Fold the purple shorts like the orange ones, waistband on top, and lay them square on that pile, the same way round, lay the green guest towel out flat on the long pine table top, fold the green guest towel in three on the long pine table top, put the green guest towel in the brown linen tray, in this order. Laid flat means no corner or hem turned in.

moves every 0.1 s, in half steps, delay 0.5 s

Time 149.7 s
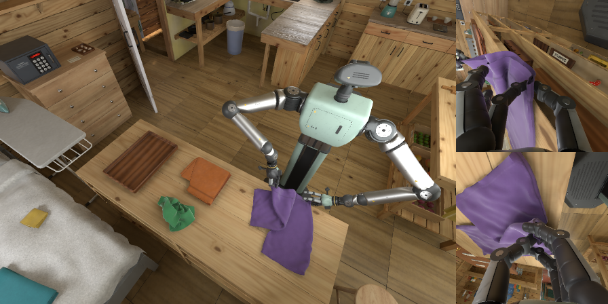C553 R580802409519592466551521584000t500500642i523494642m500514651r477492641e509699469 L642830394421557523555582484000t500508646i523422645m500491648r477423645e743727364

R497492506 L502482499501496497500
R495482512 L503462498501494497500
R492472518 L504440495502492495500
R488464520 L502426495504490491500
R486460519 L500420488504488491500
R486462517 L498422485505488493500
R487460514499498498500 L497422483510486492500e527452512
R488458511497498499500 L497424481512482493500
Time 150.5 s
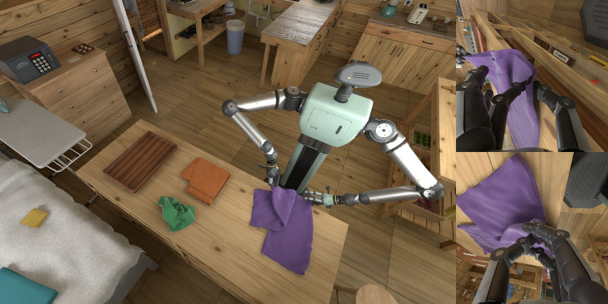C553 R579799411519592466551521584000t500500642i523494642m500514651r477492641e509698471 L642824394422558521557581486000t500508646i523422645m500491648r477423645e746725365

R484456509493500499500 L496428480517480493500
R482458505491498500500 L493434479522478495500
R477458499491498500500 L486432471523476496500
R472458495491498500500 L481434465525476495500
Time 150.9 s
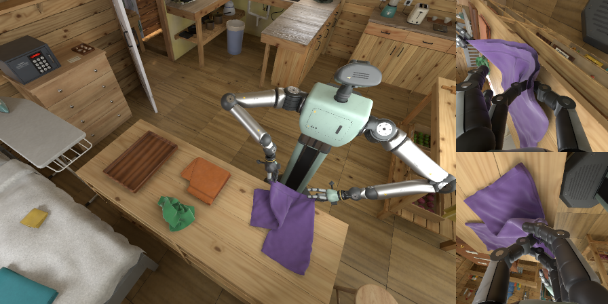C553 R576791414519592465550521584000t500500642i523494642m500514651r477492641e508693479 L642808390424563516563578495000t500508646i523422645m500491648r477423645e754714368

R469458490491498500500 L479436462525476495500
R469456485490498499500 L477436462523476496500
R467456482490498499500 L477436462523476496500
R467458482489500501500 L475440463523476496500
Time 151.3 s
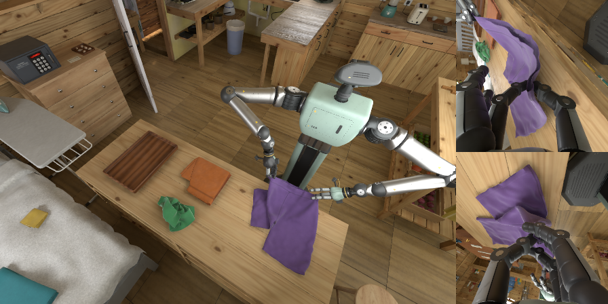C553 R572782415520590461549525583000t500500642i523494642m500514651r477492641e507690490 L641793385425565513566574516000t500508646i523422645m500491648r477422645e759706371

R466456480489500501500 L471438461523476496500
R466456480491498500500 L472438463522478495500
R464454476491498500500 L472436458524476494500
R469454476491498500500 L471436456525476495500e475478471
